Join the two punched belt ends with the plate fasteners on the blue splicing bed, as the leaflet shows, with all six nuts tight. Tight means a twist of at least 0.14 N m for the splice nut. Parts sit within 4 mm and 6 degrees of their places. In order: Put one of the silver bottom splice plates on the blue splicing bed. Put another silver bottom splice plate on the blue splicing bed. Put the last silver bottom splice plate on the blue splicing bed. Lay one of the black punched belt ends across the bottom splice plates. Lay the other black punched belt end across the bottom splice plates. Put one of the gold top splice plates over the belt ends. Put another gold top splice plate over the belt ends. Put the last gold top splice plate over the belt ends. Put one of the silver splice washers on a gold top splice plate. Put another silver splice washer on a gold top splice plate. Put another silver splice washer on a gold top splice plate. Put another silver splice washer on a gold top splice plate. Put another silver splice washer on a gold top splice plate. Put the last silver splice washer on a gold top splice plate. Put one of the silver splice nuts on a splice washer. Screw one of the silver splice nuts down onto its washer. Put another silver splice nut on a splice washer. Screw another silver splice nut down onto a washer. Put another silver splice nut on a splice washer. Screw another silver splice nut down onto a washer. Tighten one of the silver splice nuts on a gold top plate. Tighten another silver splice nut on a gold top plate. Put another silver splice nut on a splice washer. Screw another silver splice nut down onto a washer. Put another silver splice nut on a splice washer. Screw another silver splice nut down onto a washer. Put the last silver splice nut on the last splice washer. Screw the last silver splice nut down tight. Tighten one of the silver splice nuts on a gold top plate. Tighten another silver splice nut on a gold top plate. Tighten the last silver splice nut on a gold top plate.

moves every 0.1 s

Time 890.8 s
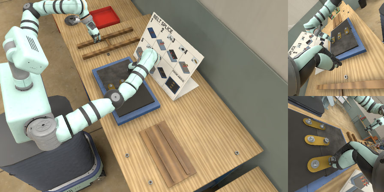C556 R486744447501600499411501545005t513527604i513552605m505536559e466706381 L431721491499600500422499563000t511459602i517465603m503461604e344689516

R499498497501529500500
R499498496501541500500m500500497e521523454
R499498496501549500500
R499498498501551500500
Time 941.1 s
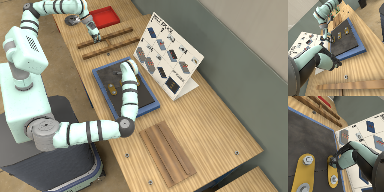C556 R486745446501600500523500597005t513527604i513552605m506538553e479711350 L431721491499600500422499563000t511459602i517465603m503461604e344689516

hold
hold
R499499499500512500500
R499499499500524500500
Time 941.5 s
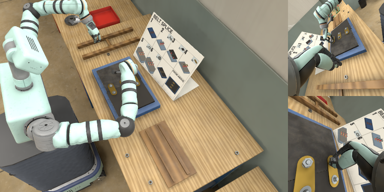C556 R486745446501600500535500594005t513527604i513552605m506538553e479710350 L431721491499600500422499563000t511459602i517465603m503461604e344689516

R499499498500527500500
R499499498500525500500
R499499498500516500500
hold
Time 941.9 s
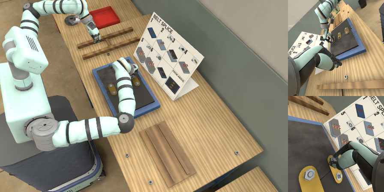C556 R485745446500600500561500580005t513527604i513552605m506538553e479707353 L431721491499600500422499563000t511459602i517465603m503461604e344689516

hold
hold
hold
hold
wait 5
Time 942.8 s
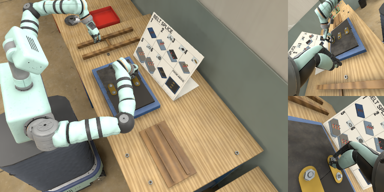C556 R486745446500600500561499579005t513527604i513552605m506538553e479707353 L431721491499600500422499563000t511459602i517465603m503461604e344689516

hold
hold
hold
hold
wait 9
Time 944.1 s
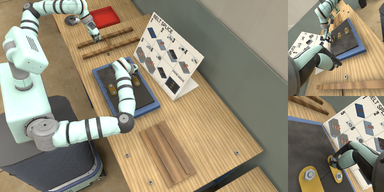C556 R486745446500600500561499579005t514527604i513552605m506538553e479707353 L431721491499600500422499563000t511459602i517465603m503461604e344689516

R499499499500512500500
R498499499500523500500
R498499499500527500500
R499499498500525500500
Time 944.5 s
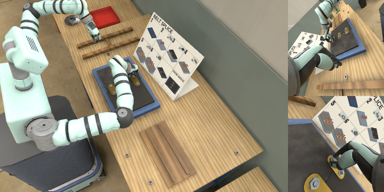C556 R485745446500600501583500556005t513527604i513552605m506538553e478704357 L431721491499600500422499563000t511458601i517465603m503461604e344689516

R499499498500516499500
hold
hold
hold
hold
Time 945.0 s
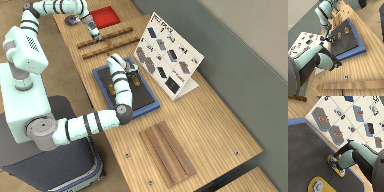C556 R485745446501600500588499548005t513527604i513552605m506537553e477702360 L431721491499600500422499563000t511457601i517466602m503462604e344689516

hold
hold
hold
hold
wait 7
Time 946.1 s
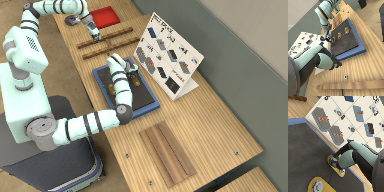C556 R486745446501600500588499548003t514530603i513552605m506537553e477702360 L431721491499600500422499563000t511455600i517467602m503462603e344689516

Rt502507498
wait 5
Lt503500500
hold
hold
R499498498500507501500 Lt503499500
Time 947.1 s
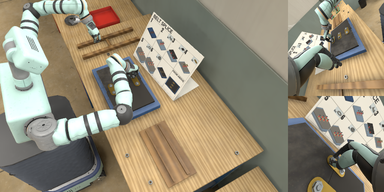C556 R486745446501600500589499547003t514530604i513552605m506537553e477702360 L431721491499600500422499563000t511454600i517467602m503463603e344689516

R499498498500514501500
R499498498500516500500
R499498498500515500500 Lt502500500
R499498498500509500500 Li500499500m500499500
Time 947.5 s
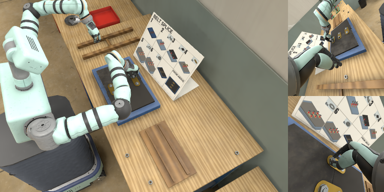C556 R486745447500600500596500526003t513529604i513551605m506537553e475700365 L431721491499600500422499563000t511454600i517467602m503463603e344689516

Lt502501500
Lt503499500i499500500m501500500
Lt503497499i500501499m500501500
Rt502506498i501491497 Lt503496499i500502499
Rt501502499i500497499 Lt503496498
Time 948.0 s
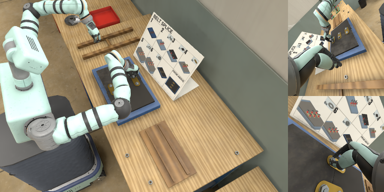C556 R486745447500600500597500526003t513529604i514551605m506537553e475699365 L431721491499600500422499563000t511454600i517467602m504463603e344689516

Rt500499500i500501500 Lt502502501i500498501m500499501
Rt500498500 Lt502504502i500497501
Rt500498500i500503500 Lt502503502i500498501
Rt500497500i500503500 Lt502497499i499503499m500501499
Rt500494500i500506500m500500501
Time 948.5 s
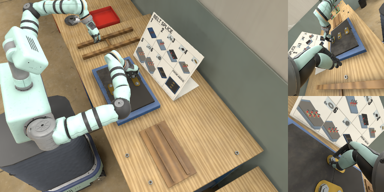C556 R485745446500600500597500525007t513527604i514554605m506537553e475699365 L431721491499600500422499563000t512453600i517465603m504463603e344689516

Rt500493501m500499505 Lt502502501i500499500m500499500
Ri499504500m500500505 Lt503500500i501501499m500499500
Rm500500505 Lt503497499i501502499m500501500
Rt500498500m499500505 Lm500501500
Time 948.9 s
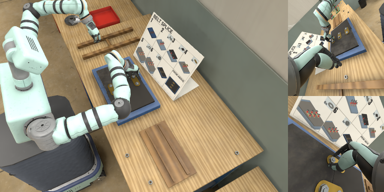C556 R486745446500600500597500525015t513520605i513559605m506537558e475699365 L431721491499600500422499563000t512453600i517467602m504463603e344689516

hold
Lt501508503i500495502m500497501
Rm500500502
Lt501507503
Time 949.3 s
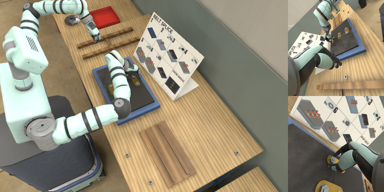C556 R485745446500600500597500525016t513519604i513560605m505536562e475699365 L431721491499600500422499563000t512454600i517465602m504462603e344689516

Lt503496498i499504498m500501499
hold
Lm500501500
hold
R500499499
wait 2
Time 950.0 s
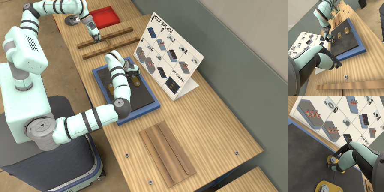C556 R486745446500600500597500525016t513519604i513560605m505536562e475699366 L431721491499600500422499563000t511453600i516467602m504463603e344689516

R500498499
hold
hold
R499492498500499500500
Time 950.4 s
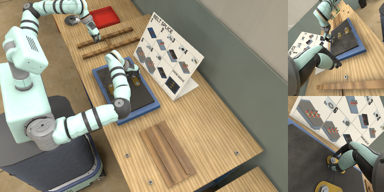C556 R486744447500600500597500526016t513519604i513560605m505536562e475699366 L431721491499600500422499563000t511453600i516467602m504463603e344689516

R498484496500498500500
R498480490500495500500
R498480482500493500500
R498487471500492500500
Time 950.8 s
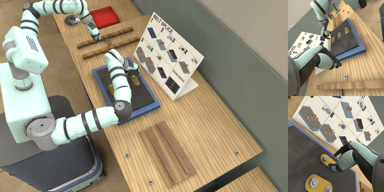C556 R485737441501600500594499534016t513519604i513560605m505536562e477696360 L431721491499600500422499563000t511453600i516467602m504463603e344689516

R498494461500492500500
R496498455499491501500
R495500452499490501500
R496500451499489501500
